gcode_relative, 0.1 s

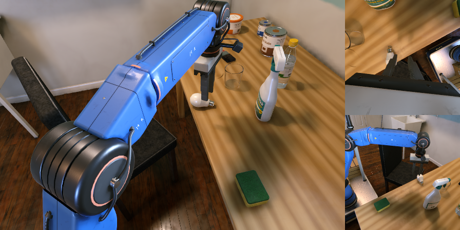R 776 499 129, 0 0 -100, -63 -77 0, 39. Camera 581 -77 648, 7 69 -72, 98 -19 -9

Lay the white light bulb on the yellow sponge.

G91 G1 X-1.5 Y7.7 Z-0.8 A-0.1 B0.0 C1.2 S70.8
